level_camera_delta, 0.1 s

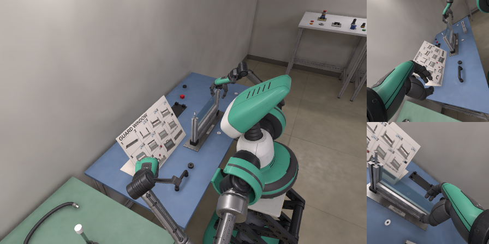R 200 775 1144, -6 100 1, -90 -6 44, 45, tips 15 17 125, 23 77 125, 6 76 125, -10 40 66, -22 39 59. L -119 717 523, -1 97 26, 4 26 -96, 16, tips 15 -31 124, 24 -62 125, 6 -62 125, -10 -41 66, -22 -39 60. Base. Camera 1791, -1 65 76, 100 1 0

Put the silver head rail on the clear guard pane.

R548519535500500496500t500500500i500500500m500499500r500500500l500500500 L500500500t500501500i500500500r500500500l500500500 B500500500
